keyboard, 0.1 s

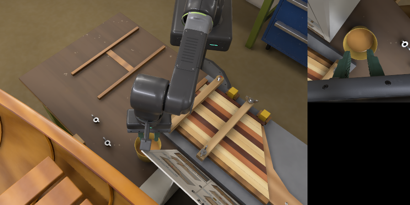R 0 733 339, 1 100 1, -100 1 -1, 30. Base. Camera 846, 2 85 53, 100 -2 0

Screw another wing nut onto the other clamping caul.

> a14 f4 w2 q8
